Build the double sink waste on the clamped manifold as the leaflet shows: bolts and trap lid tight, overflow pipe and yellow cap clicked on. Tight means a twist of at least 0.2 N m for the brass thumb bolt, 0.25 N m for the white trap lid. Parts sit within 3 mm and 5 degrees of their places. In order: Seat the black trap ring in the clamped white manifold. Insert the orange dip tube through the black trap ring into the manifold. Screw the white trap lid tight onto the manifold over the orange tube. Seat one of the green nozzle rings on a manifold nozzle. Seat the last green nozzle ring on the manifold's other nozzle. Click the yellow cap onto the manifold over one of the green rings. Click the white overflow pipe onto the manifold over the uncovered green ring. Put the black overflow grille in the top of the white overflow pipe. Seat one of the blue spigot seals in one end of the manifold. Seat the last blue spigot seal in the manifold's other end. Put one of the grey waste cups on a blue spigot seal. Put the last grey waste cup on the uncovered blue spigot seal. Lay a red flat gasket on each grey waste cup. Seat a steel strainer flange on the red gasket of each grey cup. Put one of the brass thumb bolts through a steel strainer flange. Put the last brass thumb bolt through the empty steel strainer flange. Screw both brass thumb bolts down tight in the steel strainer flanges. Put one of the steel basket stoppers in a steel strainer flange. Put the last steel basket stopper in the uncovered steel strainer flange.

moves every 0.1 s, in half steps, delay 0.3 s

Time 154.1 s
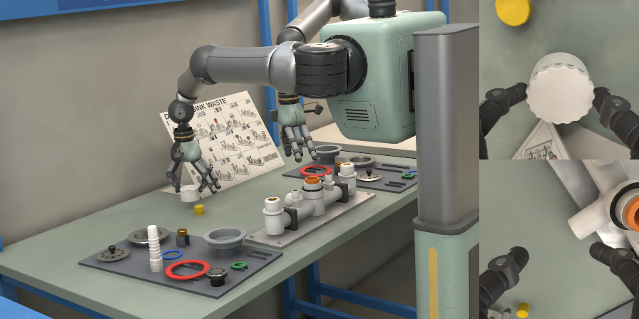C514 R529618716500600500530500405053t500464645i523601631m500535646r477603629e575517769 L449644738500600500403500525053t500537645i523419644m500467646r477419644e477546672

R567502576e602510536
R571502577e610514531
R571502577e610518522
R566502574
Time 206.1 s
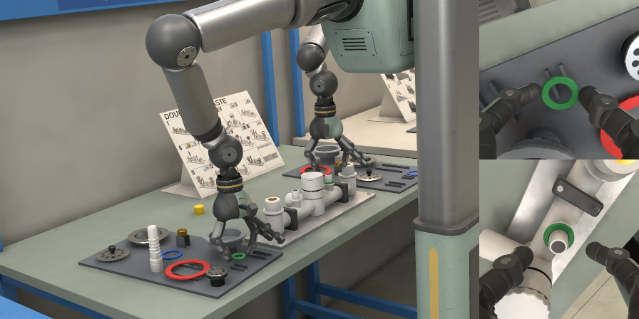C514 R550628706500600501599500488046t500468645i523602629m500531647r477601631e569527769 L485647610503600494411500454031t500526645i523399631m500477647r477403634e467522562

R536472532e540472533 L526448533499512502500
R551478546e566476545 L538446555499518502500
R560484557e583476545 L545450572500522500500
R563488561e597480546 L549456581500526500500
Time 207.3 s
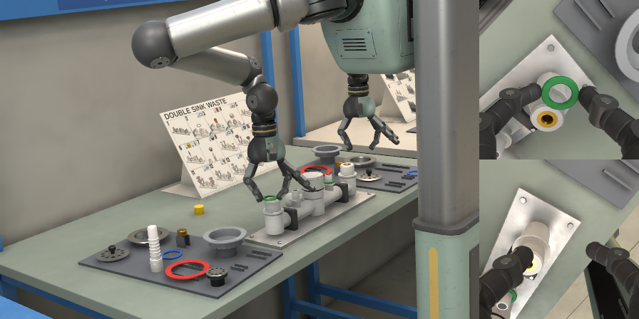C514 R580620735499600500599501488046t500468645i523602629m500531647r477601631e624515785 L509624651500600494400500498031t500526645i523399631m500477647r477403634e453524618

R556502556 L548504583500528500500e548480621
R546504547 L542516575500524500500
R534502533 L524528545500514500500
R522500523 L508532515501506498500
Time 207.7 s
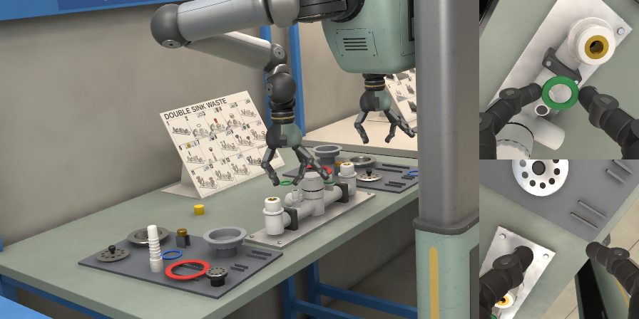C514 R595620749500600500599500488046t500468645i523602629m500531647r477601631e653514777 L521623670497600494402499520031t500526645i523399631m500477647r477403634e462518650

R510498509 L499520498
hold
hold
hold
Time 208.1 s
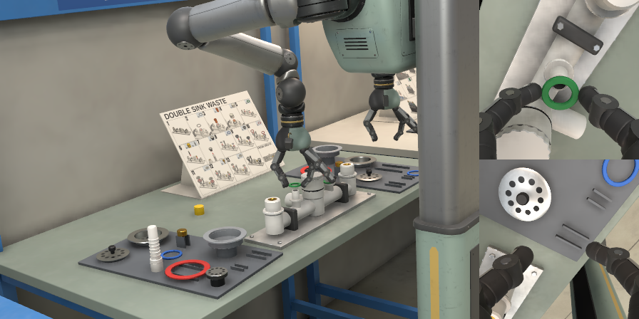C514 R600621755500600500599500488046t500468645i523602629m500531647r477601631e662513773 L524628677498600493404500527031t500526645i523399631m500477647r477403634e466523656

hold
hold
R499498496
R498498493
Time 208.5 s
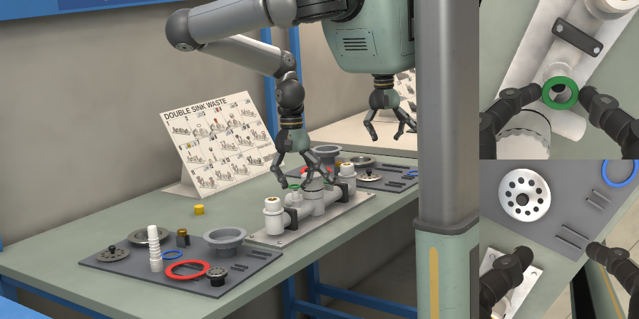C514 R600621755500600500599500488046t500468645i523602629m500531647r477601631e662513772 L524628676498600494404500527031t500526645i523399631m500477647r477403634e466523656

hold
L501500498
R501498498
hold
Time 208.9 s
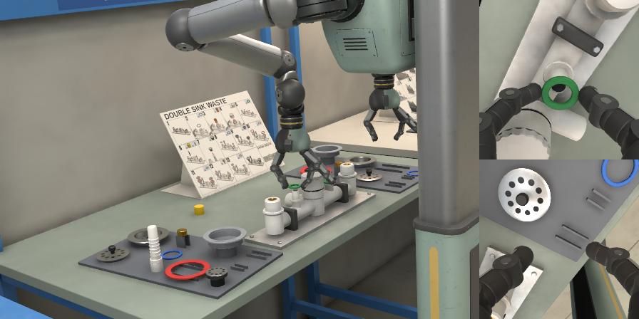C514 R600621755500600500599500488046t500468645i523602629m500531647r477601631e662513773 L524628676498600494404500527031t500526645i523399631m500477647r477403634e466523656

L501500496
L502506492
L503510490
L502510494
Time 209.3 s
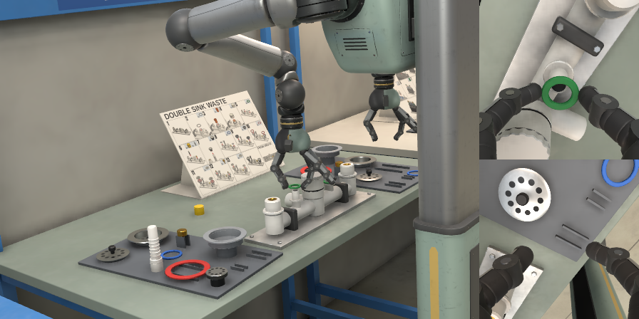C514 R600621755500600500599500488046t500468645i523602629m500531647r477601631e662513773 L524629676498600494404499527031t500526645i523399631m500477647r477403634e466523656

L501506496
hold
hold
hold
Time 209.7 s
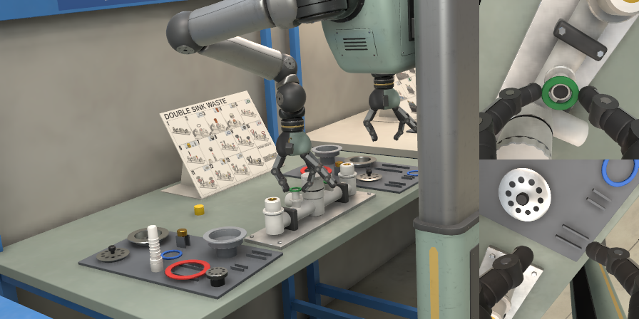C514 R600621755500600500599500488046t500468645i523602629m500531647r477601631e662513773 L524631676498600494404499527031t500526645i523399631m500477647r477403634e466525656

hold
hold
L499500496
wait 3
L502498499
L502498501
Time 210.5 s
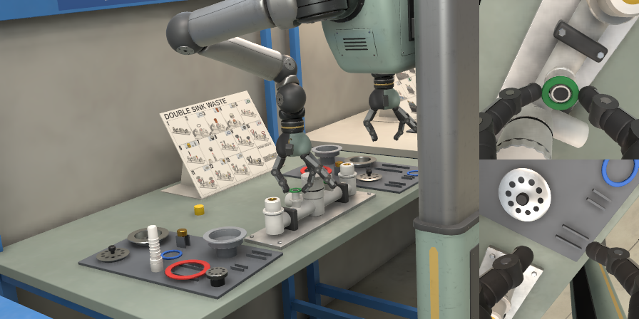C514 R600621755500600500599500488046t500468645i523602629m500531647r477601631e662513773 L524631675498600494404499527031t500526645i523399631m500477647r477403634e466525656

L502500501
L501504498
L501504496
L501504496
hold
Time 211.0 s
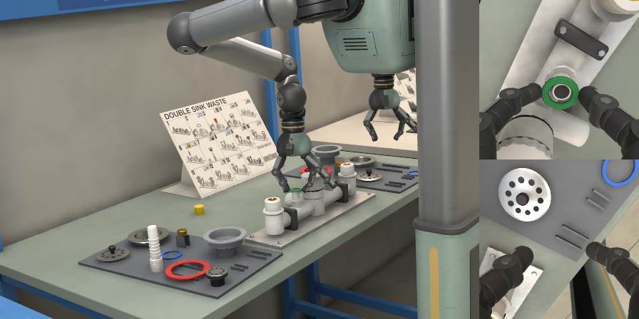C514 R600621755500600500599500488046t500468645i523602629m500531647r477601631e662513773 L524631676498600494404499527031t500526645i523399631m500477647r477403634e466525656

hold
L501500496
hold
hold
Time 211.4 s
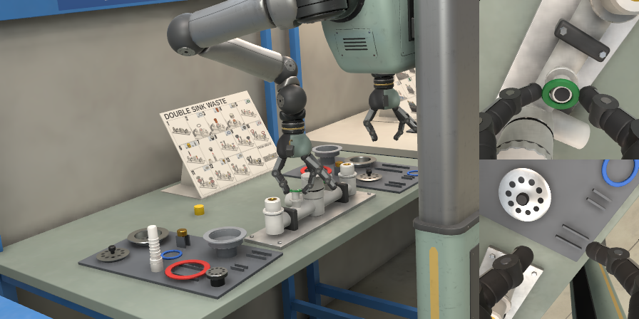C514 R600621755500600500599500488046t500468645i523602629m500531647r477601631e662513773 L524632676498600494404499527031t500526645i523399631m500477647r477403634e466526656

Lt500499500
L500500494
L500502494
L499504496
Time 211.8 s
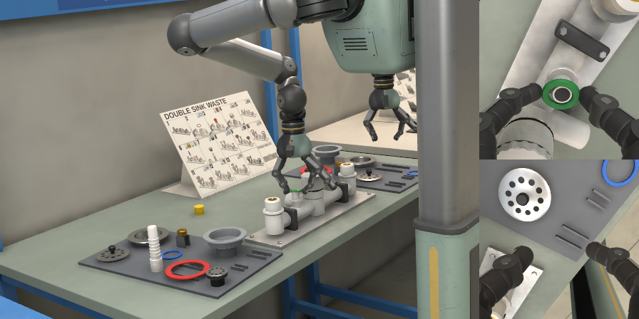C514 R600621755500600500599500488046t500468645i523602629m500531647r477601631e662513773 L524632676498600494404499527031t500526645i523399631m500477647r477403634e466526656

L499504498
L501504498i500498498m500499500
hold
Lt500498500
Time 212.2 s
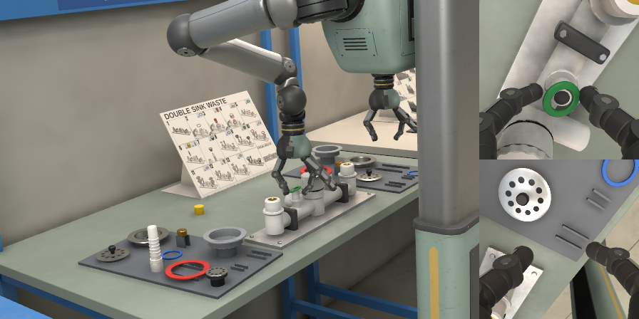C514 R600621755500600500599500488046t500468645i523602629m500531647r477601631e662513773 L524633675498600494404499527031t500527645i523399631m500478647r477403634e466526656

hold
Lt500497499
hold
hold
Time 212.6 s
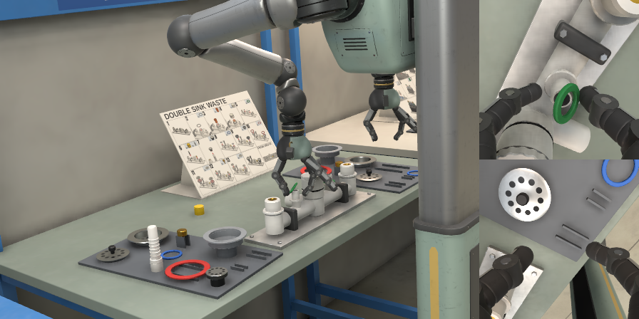C514 R600621755500600500599500488046t500468645i523602629m500531647r477601631e662513773 L524633675498600494404499527031t500526645i523397629m500477647r477403634e466526656

hold
L501496496t500498499m500499500
Lt500502499m500495500
L501494496t500507500m500492500
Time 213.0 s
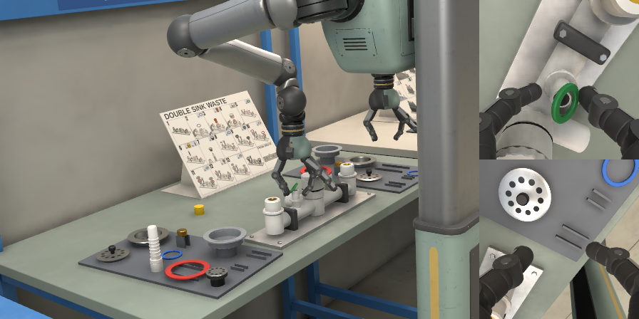C514 R600621755500600500599500488046t500468645i523602629m500531647r477601631e662513773 L524633675498600494404499527031t500526645i523397629m500477647r477403634e466526656

L501492496t500510500m500491500
L499476498
L498462499t500505500
L501462498507500498500t500501500
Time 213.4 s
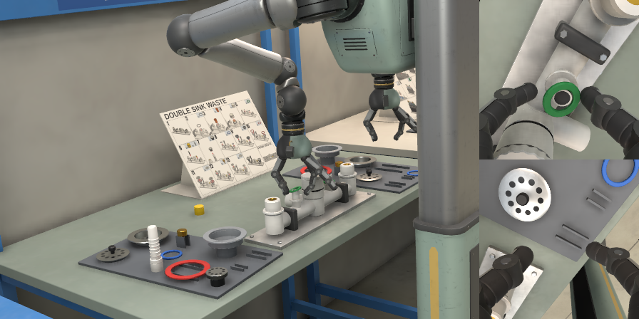C514 R600621755500600500599500488046t500468645i523602629m500531647r477601631e662513773 L524632675498600494404500527043t500531645i523397629m500470647r477403634e466526656

L501470498511500497500
L499482496509500497500
hold
hold
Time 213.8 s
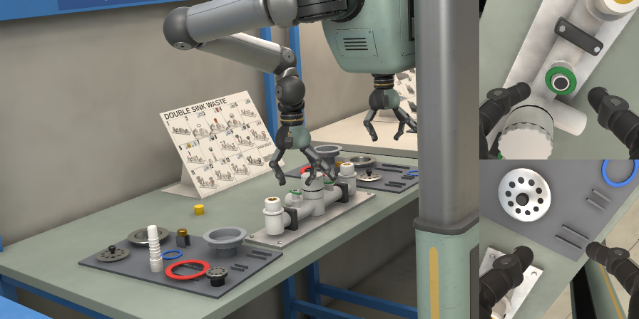C514 R600621755500600500599500488046t500468645i523602629m500531647r477601631e662513773 L524624676499600498404500527050t500535645i523397629m500467647r477403634e464521653

hold
hold
hold
L501502496500496500500t500497500m500504500r500495495
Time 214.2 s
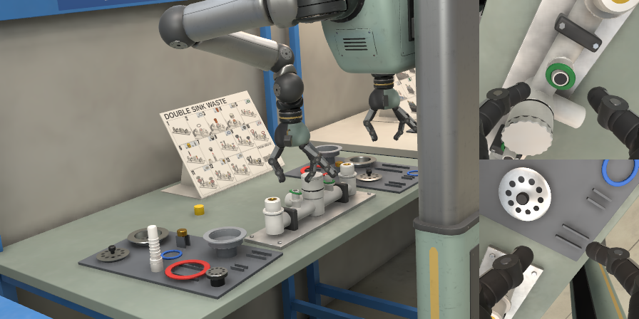C514 R600621755500600500599500488046t500468645i523602629m500531647r477601631e662513773 L524624675500600500404500527050t500535645i523397629m500467647r477403634e463521652

L499506496500490500500t500493500m500508500
L499510496502486501500t500490500m500511500
L501512498502484501500t500488500m500511500
L501510498500486500500t500498500i500501501m500504499
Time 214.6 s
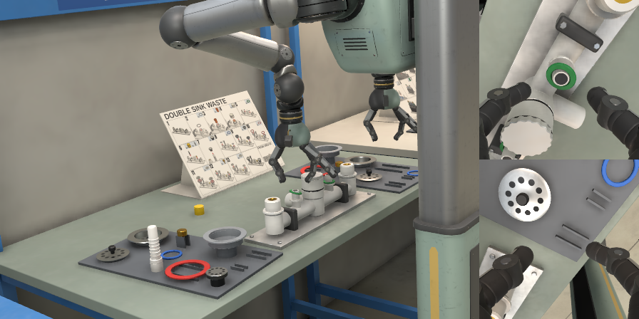C514 R600621755500600500599500488046t500468645i523602629m500531647r477601631e662513773 L524624675500600500403500524045t500533645i523397629m500470647r477402634e463521651

L501506498500490500500t500496499i500503503m500506498r500498498
L501504498t500498500i500500501m500503500r500495496
L501502498500498500500t500499500m500500501
Lt500497499i500502502m500503499r500496497
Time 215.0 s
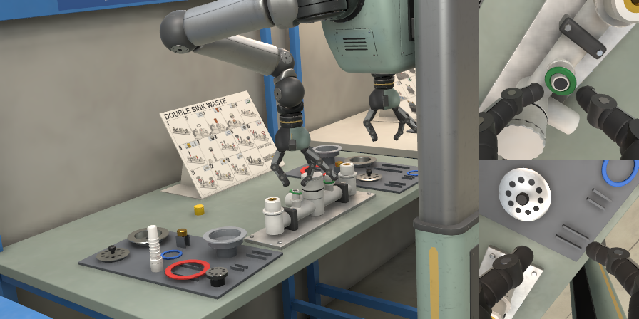C514 R600621755500600500599500488046t500468645i523602629m500531647r477601631e662513773 L524627675500600500401500514028t500525645i523398629m500479646r477403634e463524651

Lt500499500i500500499m500501500r500497497
Lt500501500
L501502496t500498500i500499499m500504499r500501500
L501508496i500501500r500505504
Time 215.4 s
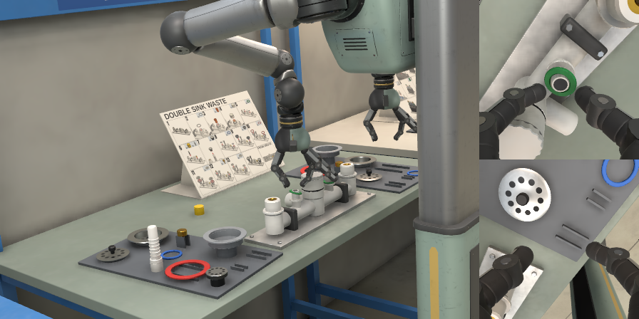C514 R600621755500600500599500488046t500468645i523602629m500531647r477601631e662513773 L524627676500600500401500513022t500522644i523400631m500482646r477399631e463524651

L501510498t500500501i500496497m500499501r500499499
L501510498m500498501r500497498e499500502
L499510498t500498500i500496497m500502500r500499500
L499510498t500498500i500496496m500498500r500499499
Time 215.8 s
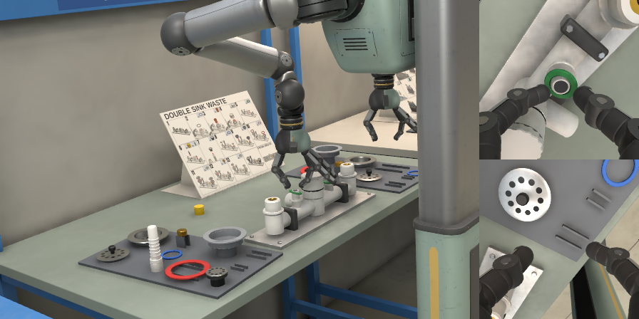C514 R600621755500600500599500488046t500468645i523602629m500531647r477601631e662513773 L524629676500600500401500513019t500521644i523403634m500485646r477401632e463525651

L499510498
L498510499i500498498
L496508499
L497508497r500499499
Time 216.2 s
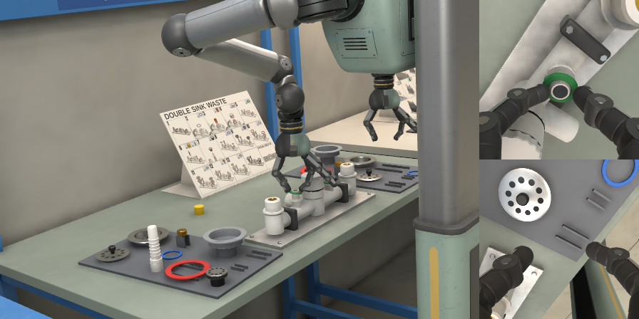C514 R600621755500600500599500488046t500468645i523602629m500531647r477601631e662513773 L524631676500600500401500513020t500521645i523399630m500483646r477399630e464526651

L499510498
L501508496
L503504497
hold
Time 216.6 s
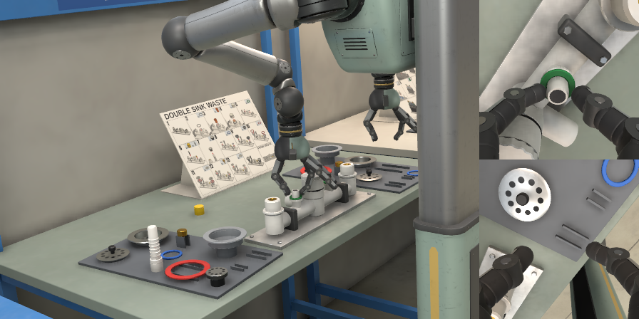C514 R600621755500600500599500488046t500468645i523602629m500531647r477601631e662513773 L523633676500600500401500513021t500520645i523397629m500481646r477398629e464527650

hold
hold
L501496496t500504500m500496500
L501492496t500508500m500493500
L501488498t500511500m500490500
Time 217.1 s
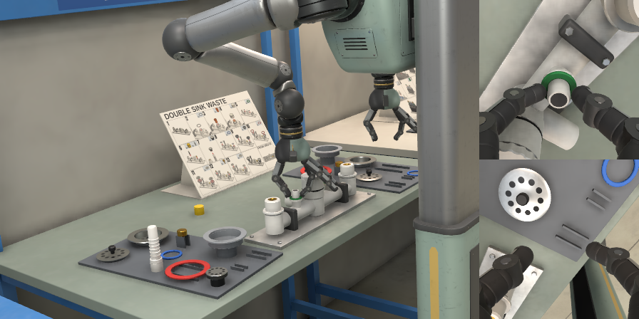C514 R600621755500600500599500488046t500468645i523602629m500531647r477601631e662513773 L524634676500600500401500513021t500520645i523397629m500481646r477397629e464528651

L501484498m500492500
L499468498
L492452500
L466448517
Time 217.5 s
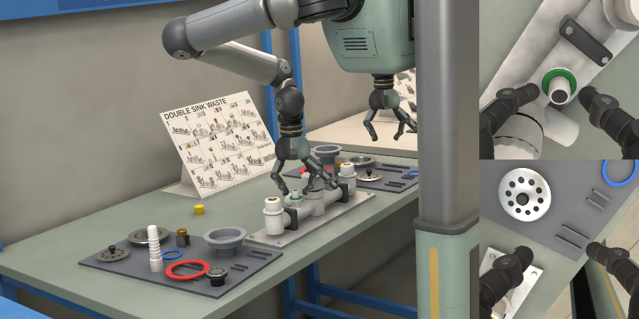C514 R600621755500600500599500488046t500468645i523602629m500531647r477601631e662513773 L524632676500600500401500513039t500529645i523397629m500472647r477397629e463526651

L437454536
L421472548500502500500e478454468
L418490553
L413502555
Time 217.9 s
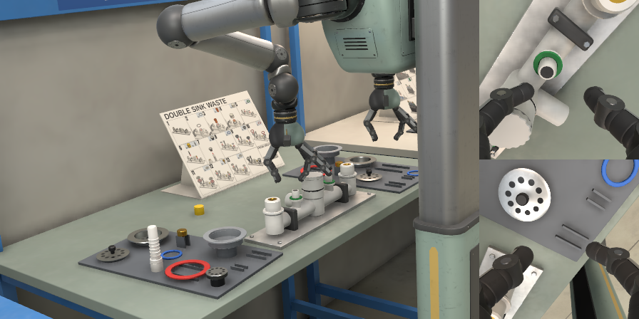C514 R600621755500600500599500488046t500468645i523602629m500531647r477601631e662513773 L516621680499600500401499513044t500531645i523397629m500470647r477397629e460517647

L411510555
L413518555
L410522557502502501500e506502514
L410526557
